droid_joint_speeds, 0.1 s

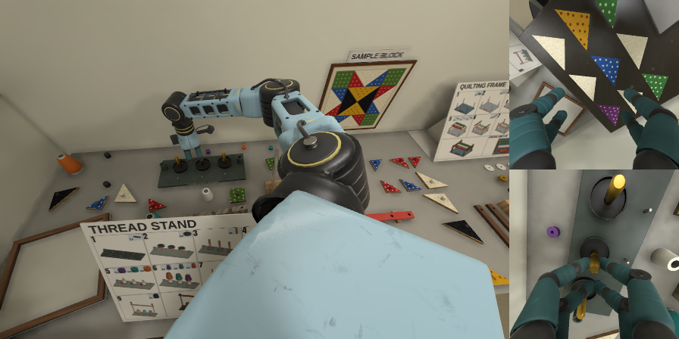R joints 61 61 -74 77 79 -78 -123, 506 -412 70, 0 0 -100, -74 67 0, 7, tips 19 -11 130, 19 12 131, -19 4 130, -19 -5 130. L joints 121 69 -107 109 -76 98 122, 434 316 313, 0 0 -100, 13 99 0, 80, tips 18 48 131, 19 -48 131, -19 -49 131, -19 48 131. Torso joints 741. Base. Head -64 52. Camera 86 -67 634, 27 -55 -79, -90 -44 0

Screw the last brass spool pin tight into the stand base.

[-0.01, -0.07, 0.05, -0.12, -0.02, -0.05, 0.64, 1.00, 0.000, 0.000, 0.000, 0.000, 0.000, 0.000, 0.000, 0.000, 0.000, 0.000, 0.000, 0.000, 0.00, 0.00, 0.00, -0.01, 0.00, 0.00, 0.00, 0.28, 0.000, 0.000, 0.000, 0.000, 0.000, 0.000, 0.000, 0.000, 0.000, 0.000, 0.000, 0.000, 0.000, 0.000, 0.000, 0.00, 0.00, 0.00]
